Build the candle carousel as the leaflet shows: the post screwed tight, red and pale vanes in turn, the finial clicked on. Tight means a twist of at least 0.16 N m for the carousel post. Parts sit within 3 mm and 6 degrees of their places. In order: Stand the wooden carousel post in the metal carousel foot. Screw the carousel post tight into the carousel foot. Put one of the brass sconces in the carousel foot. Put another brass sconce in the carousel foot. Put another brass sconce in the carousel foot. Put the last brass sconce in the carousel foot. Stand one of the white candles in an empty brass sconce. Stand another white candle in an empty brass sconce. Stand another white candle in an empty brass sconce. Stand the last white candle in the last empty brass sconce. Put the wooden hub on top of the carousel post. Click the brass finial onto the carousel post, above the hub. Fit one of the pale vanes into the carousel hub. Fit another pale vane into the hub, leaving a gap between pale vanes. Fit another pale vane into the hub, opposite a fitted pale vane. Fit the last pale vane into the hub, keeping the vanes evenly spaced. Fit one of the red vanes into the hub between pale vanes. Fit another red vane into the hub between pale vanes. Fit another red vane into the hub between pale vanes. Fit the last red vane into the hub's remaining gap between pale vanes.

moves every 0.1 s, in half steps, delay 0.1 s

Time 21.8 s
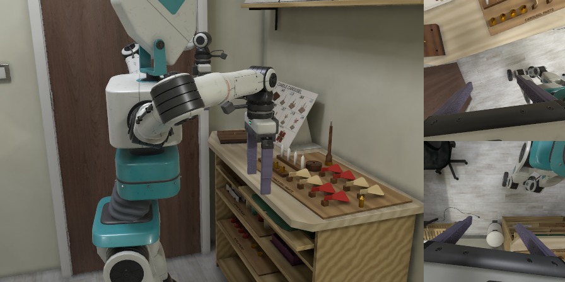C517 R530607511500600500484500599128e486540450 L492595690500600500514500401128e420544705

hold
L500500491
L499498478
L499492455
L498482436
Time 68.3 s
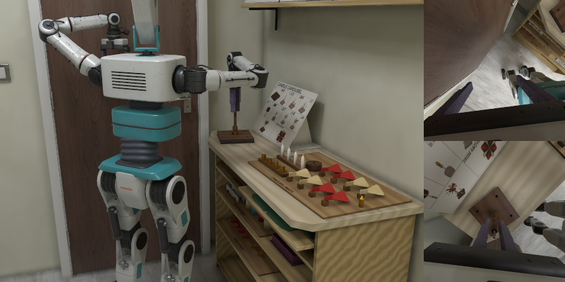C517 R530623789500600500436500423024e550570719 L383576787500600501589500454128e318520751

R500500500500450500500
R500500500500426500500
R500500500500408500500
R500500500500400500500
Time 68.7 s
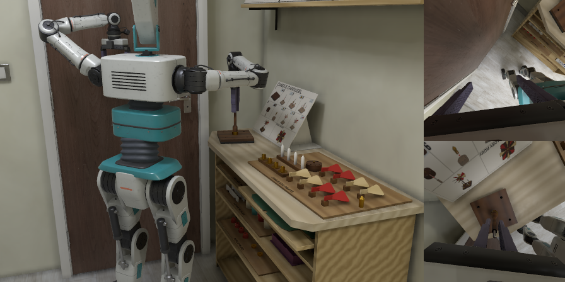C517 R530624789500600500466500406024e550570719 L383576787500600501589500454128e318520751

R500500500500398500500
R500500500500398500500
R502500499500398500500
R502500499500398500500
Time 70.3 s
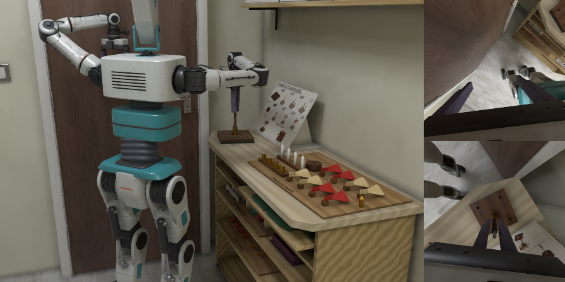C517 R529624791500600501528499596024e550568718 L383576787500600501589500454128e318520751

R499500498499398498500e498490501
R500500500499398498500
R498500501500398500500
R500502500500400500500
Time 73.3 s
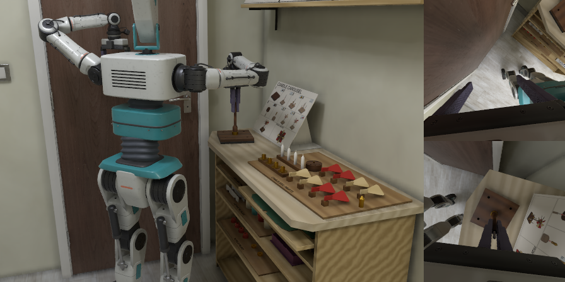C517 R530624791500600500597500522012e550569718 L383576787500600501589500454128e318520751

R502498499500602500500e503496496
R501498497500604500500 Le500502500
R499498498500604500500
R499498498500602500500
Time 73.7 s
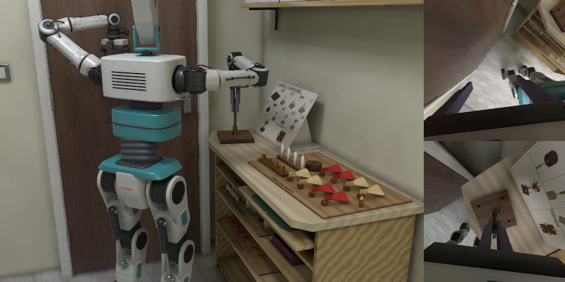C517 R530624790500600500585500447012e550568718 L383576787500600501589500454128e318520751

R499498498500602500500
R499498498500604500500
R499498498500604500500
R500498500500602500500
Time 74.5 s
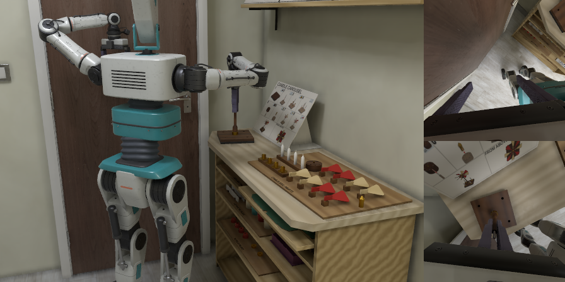C517 R530624789500600500457500410012e550569719 L383576787500600501589500454128e318520751

R500498500500534500500
hold
R501498502500504500500
hold
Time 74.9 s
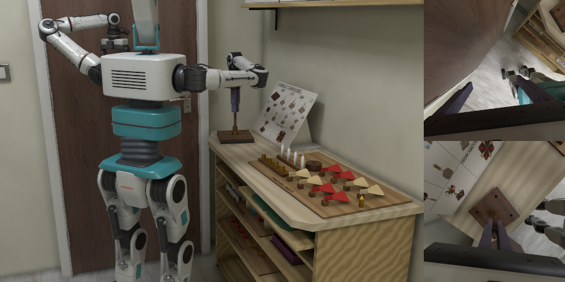C517 R530624789500600500433500426012e550570719 L383576787500600501589500454128e318520751

R498498501500502500515
R498498501500502500512
hold
hold
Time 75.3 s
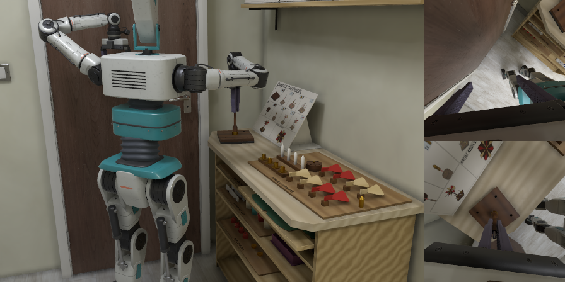C517 R530624789500600500432500426020e550570719 L383576787500600501589500454128e318520751

R500500500500500500500
hold
R502502499
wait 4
R500486500
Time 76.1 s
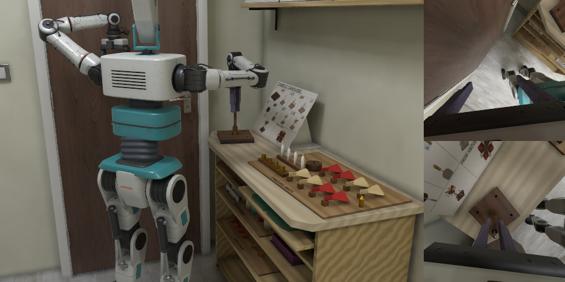C517 R530624789500600500432500426024e550570719 L383576787500600501589500454128e318520751

R498472501
R498458501
R498448501
R499442503e497452504
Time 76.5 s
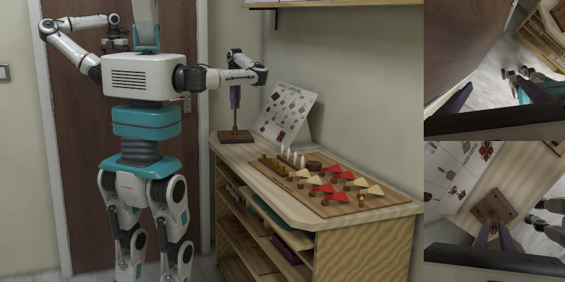C517 R530617789500600500432500427024e549566720 L383576787500600501589500454128e318520751

R501442502e496438502
R499442498e496438497
R501448493e498450492
R506466477e510464476
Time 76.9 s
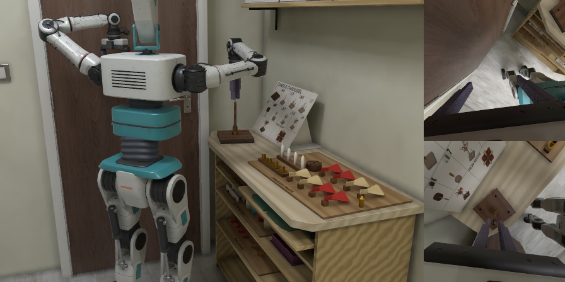C517 R529606789500600500432500426024e549556720 L383576787500600501589500454128e318520751

R511488453500498500510e523478454
R521516423500494500500
R528540399498488501500
R532554386499486503500
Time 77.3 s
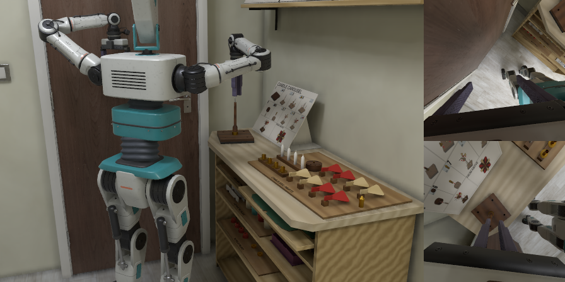C517 R533604776501600500435500424030e557553704 L383576787500600501589500454128e318520751

R533560378498484501500
R532564372498482501500
R529566371498482501500
R532560372498484501500
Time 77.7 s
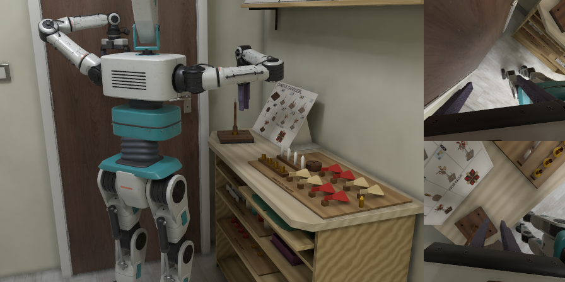C517 R539615753500600500443500418034e562559683 L383576787500600500589500454128e318520751

R536556375498484501500
R536554375498482501500
R533554374498482501500
R532552377498484501500
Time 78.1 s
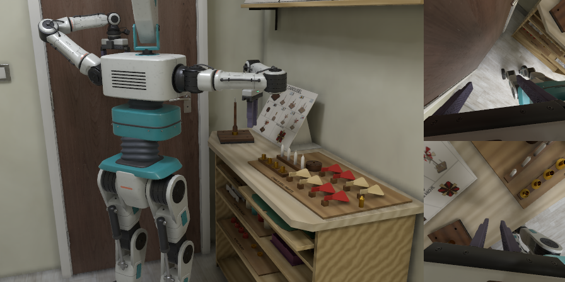C517 R548630721499600500456500410034e556565644 L383576787500600500589500454128e318520751

R531550379500484500500
R525546394499488498500e432498407
R518542414497492499500e444498432
R513534448e467498463
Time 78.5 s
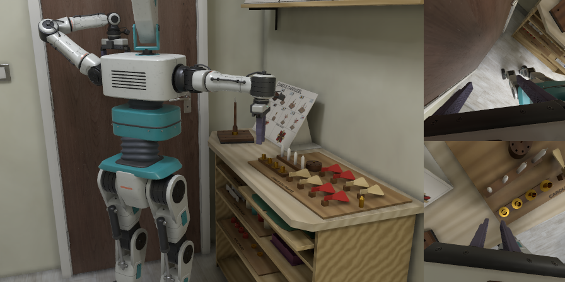C517 R554641697499600500466500406034e541564622 L383576787500600501589500454128e318520751

R508526473498498501500
R504514491
hold
hold
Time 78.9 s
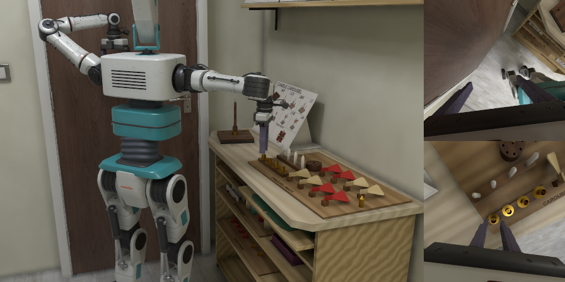C517 R556645691499600500467499405034e540564620 L383576787500600501589500454128e318520751

R501506502
R503514501501500497500
R503522501
R501526502
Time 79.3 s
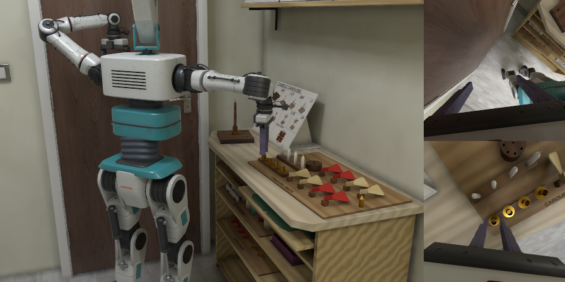C517 R556648691500600500467500405034e540563621 L383576787500600501589500454128e318520751

R501522502
R500518500
R502512499
hold
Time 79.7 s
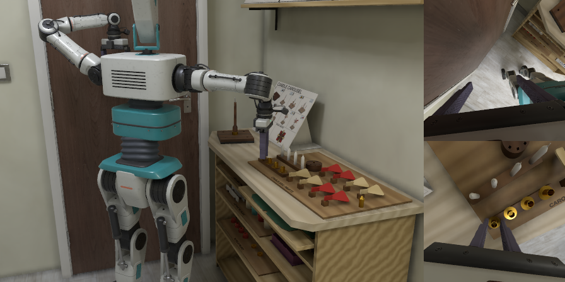C517 R556652692500600500467500405034e541563622 L383576787500600501589500454128e318520751

R500502500
R500500500500500500466
R500500500
hold
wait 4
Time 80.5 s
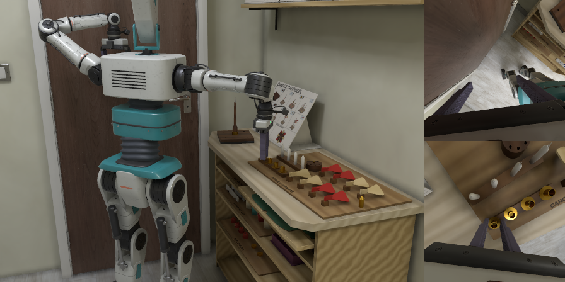C517 R557653692500600500467500405034e541563622 L383576787500600501589500454128e318520751

hold
hold
hold
R500484500
R499466503
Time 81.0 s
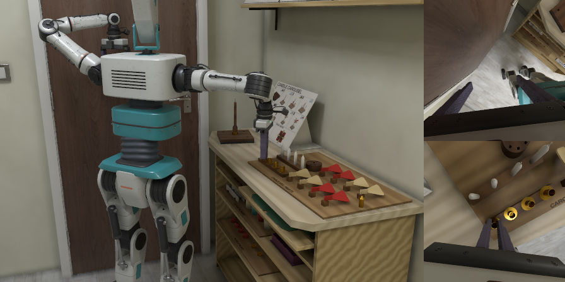C517 R557652692500600500467500405017e541563622 L383576787500600501589500454128e318520751

R499446514
R496430531e514510513
R491432564e542512546
R487444595e566508583
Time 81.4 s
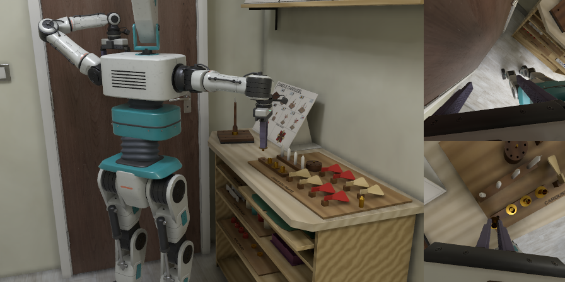C517 R555638699500600500467500405017e544565626 L383576787500600501589500454128e318520751

R484462619
R479476631
R479488636
R482494636502500499500
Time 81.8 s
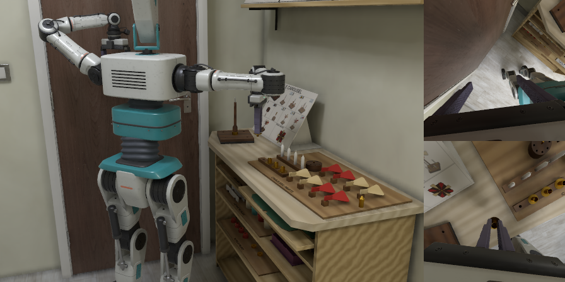C517 R552632723500600499467499405017e557564646 L383576787500600501589500454128e318520751

R482500636
R482504636
R482510636e497498635
R483514631e486498627
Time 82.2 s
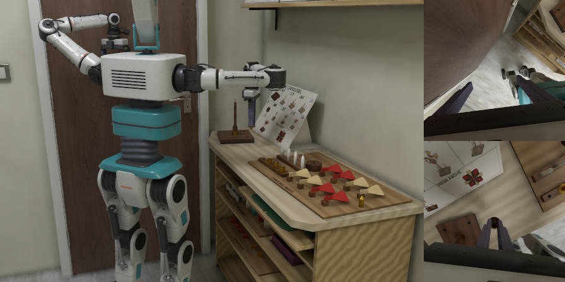C517 R547632753500600498467498405017e563565678 L383576787500600501589501454128e318520751

R487520611e478504604
R490526584
R496526552
R501524527
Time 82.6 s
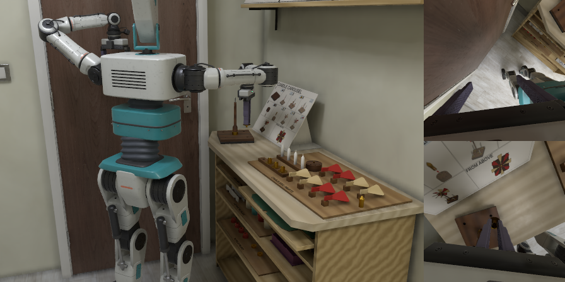C517 R544636775500600499467499406017e558565702 L383576787500600501589501454128e318520751

R503516510501500497500
hold
hold
hold
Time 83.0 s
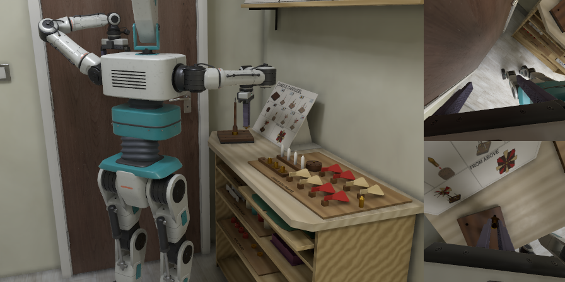C517 R544639777501600499467500406017e557567705 L383576787500600501589500454128e318520751

hold
R502506499
R504514498
R505524497
R508530498501500502500
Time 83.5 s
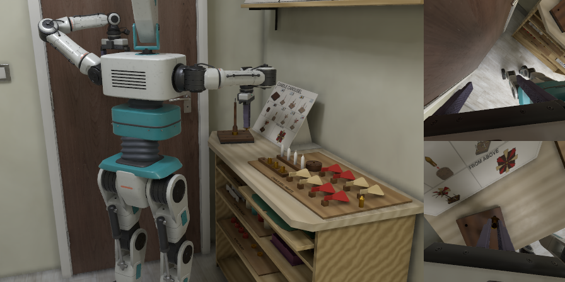C517 R544642777501600499467500406017e557568705 L383576787500600501589500454128e318520751

R505532497
R504526498
R502518499
R501510502
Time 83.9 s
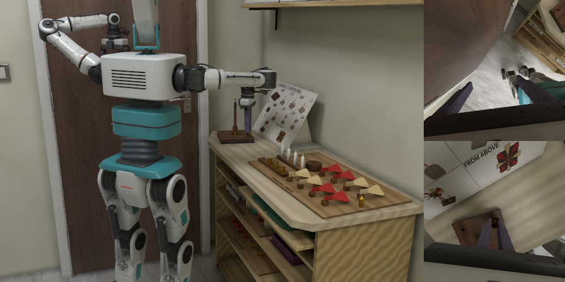C517 R545648777500600500467500406017e557571704 L383576787500600501589500454128e318520751

hold
hold
hold
R497500499
hold
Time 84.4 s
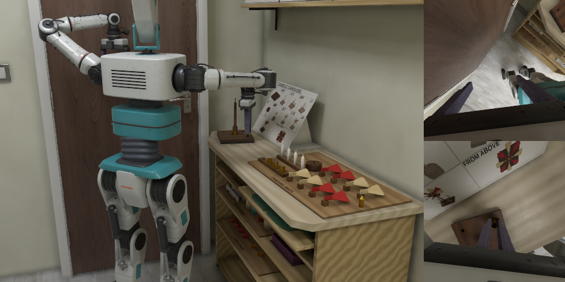C517 R545648777500600500467500406017e557571704 L383576787500600501589500454128e318520751

R499502498
R500504500
R500508500
R500512500
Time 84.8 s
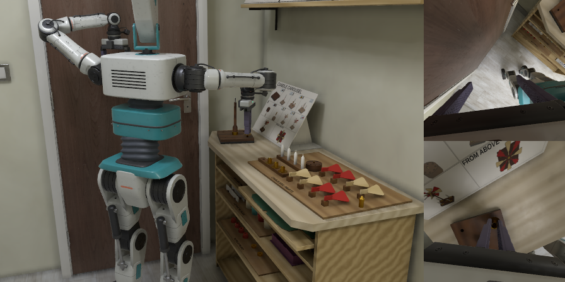C517 R545649777500600500467500406017e557571704 L383576787500600501589500454128e318520751

R500516500501500497500
R498516501
R498510501500500500500
hold
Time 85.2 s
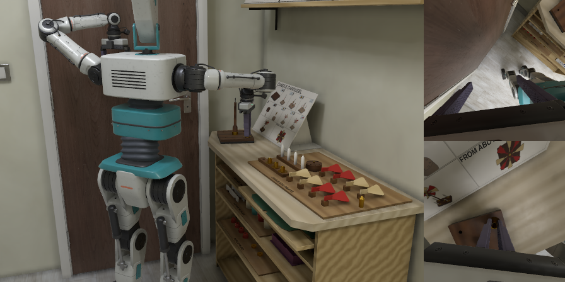C517 R545652777501600500467500406017e557572705 L383576787500600501589500454128e318520751

hold
R500500500500500500515
hold
hold
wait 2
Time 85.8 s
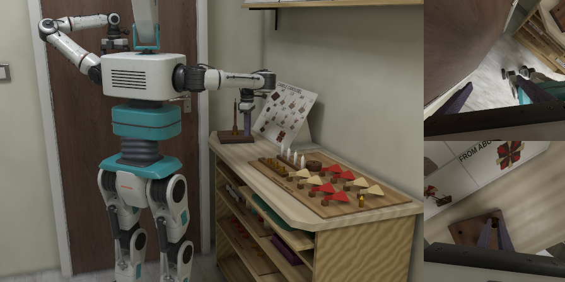C517 R545652777501600500467500406032e557572705 L383576787500600501589500454128e318520751

hold
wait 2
R500484500
R499466498
R500446491500498500500
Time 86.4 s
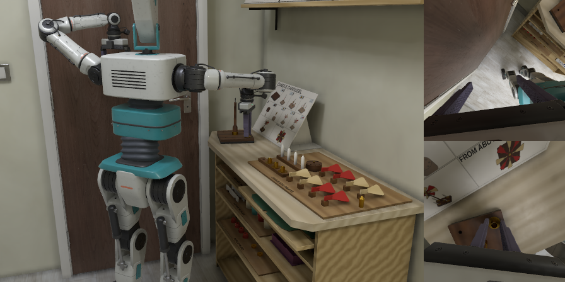C517 R545650777501600500467500406032e557571704 L383576787500600501589500454128e318520751

R503432476500492500505
R510436442500476500500
R513450409498460501500
R518468384498446501500
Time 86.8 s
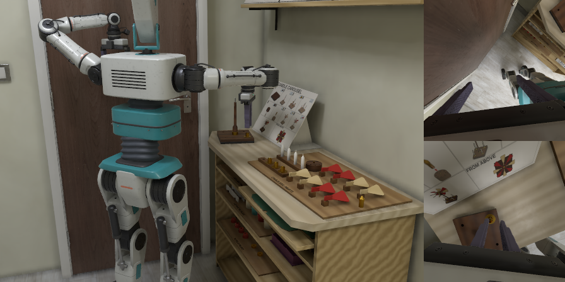C517 R546638770501600500476501403032e560567697 L383576787500600501589500454128e318520751

R522486371498438501500
R522500366498434501497
R519506365498434501500
R517508366496434502500
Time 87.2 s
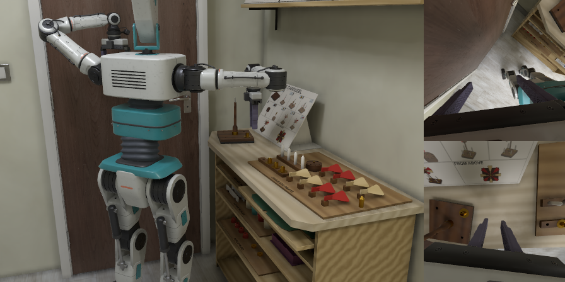C517 R551634744502600501520500402037e563565669 L383576787500600500589500454128e318520751

R517510366496434502507
R517514366498434501500
R517518366498434501500e428500373 Le500502500
R520516367498434501500e416502384
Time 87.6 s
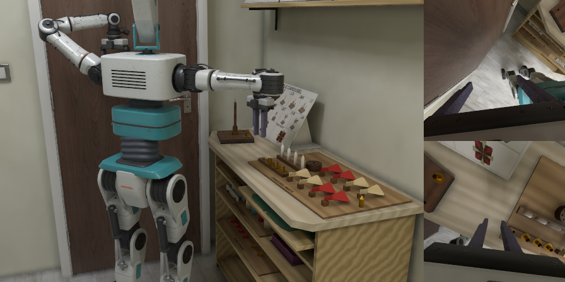C517 R556636711501600501569500428037e549564632 L383576787500600501589500454128e318520751

R521516373498438501500e413500399
R516524390496450500500
R512530412497466499500
R509530443498482501500
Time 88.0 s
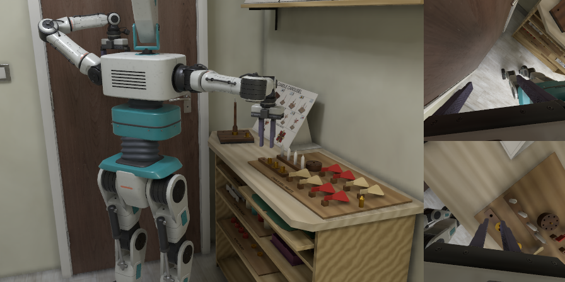C517 R559640688500600500591500459034e535564616 L383576787500600501589500454128e318520752

R505524470498492501500
R503514489
hold
hold
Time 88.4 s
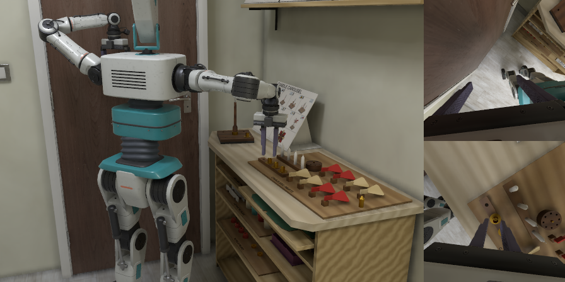C517 R561645680500600500595500468034e530562612 L383576787500600501589500454128e318520752

hold
R500506500
R503516501
R504524503
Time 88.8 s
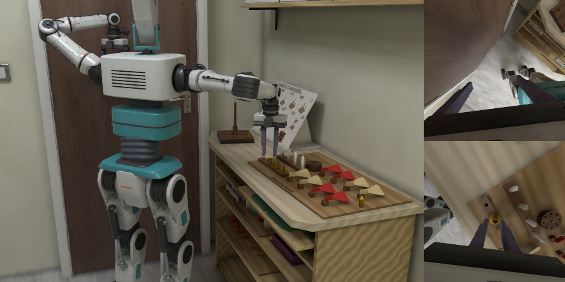C517 R561646680500600499595500468034e530562612 L383576787500600501589500454128e318520752

R504526503
R503524501e505506502
R501518502501500497500
R501512502
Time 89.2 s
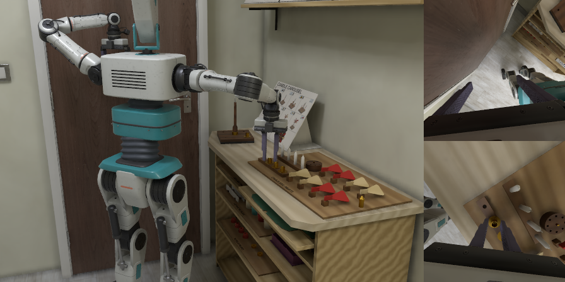C517 R561651680500600499595500468034e532563614 L383576787500600501589500454128e318520752

R500506500
hold
hold
R500500500500500500466
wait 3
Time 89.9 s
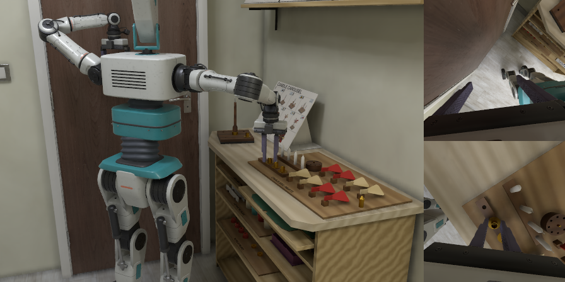C517 R561653680501600500595499468034e532563614 L383576787500600501589500454128e318520752

hold
hold
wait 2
R500484500
R500466504
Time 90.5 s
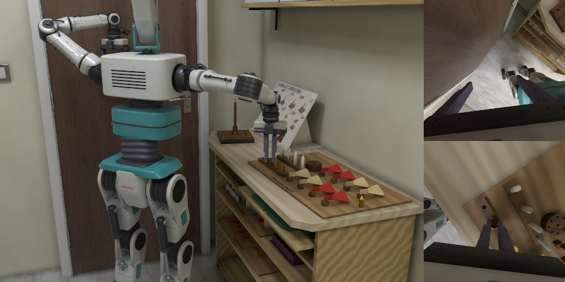C517 R561653680501600500595499468017e532563614 L383576787500600501589500454128e318520752

R498452526
R495446555
R488452592e566512556
R481462621e586514586
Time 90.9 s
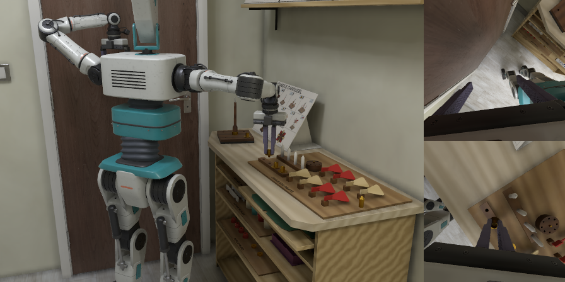C517 R561643686501600500595499468017e535563616 L383576787500600501589500454128e318520751

R478468634
R478472638
R478478638
R480480637503500501500
